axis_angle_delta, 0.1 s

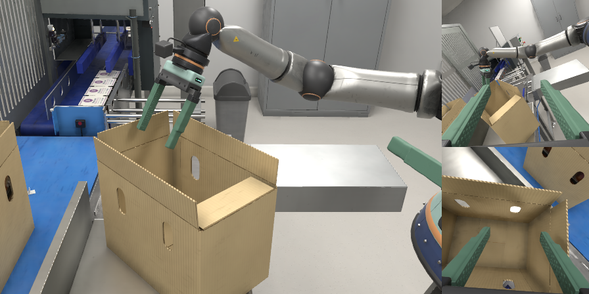R 663 -191 290, 42 30 -86, 67 -74 7, 80. L 320 176 440, 19 -98 -9, -91 -14 -39, 80. Camera 580 612 685, -5 -88 -47, -100 4 3

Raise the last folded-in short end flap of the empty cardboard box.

right position: -3.2 3.6 -1.1; rotation: 0.52 0.85 0.05 9.4
left position: 0.0 0.0 0.0
